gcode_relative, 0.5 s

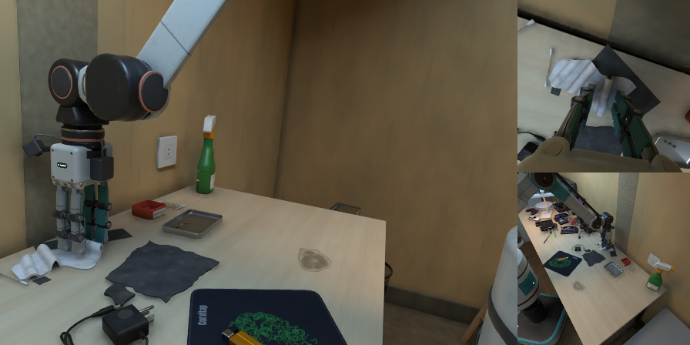R 577 443 34, 0 0 -100, 76 -66 0, 40. Camera -51 430 296, 88 -43 -21, -42 -90 10

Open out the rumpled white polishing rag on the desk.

G91 G1 X-0.1 Y0.0 Z-1.1 A0.0 B0.0 C0.0 S0.0
